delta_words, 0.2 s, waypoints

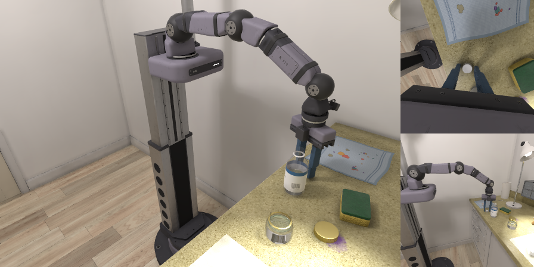R 301 534 680, 0 100 1, 39 1 -92, 42. Camera 553, -3 49 87, 100 5 0

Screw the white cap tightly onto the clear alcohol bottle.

R down 3 tipaway 0 close 40
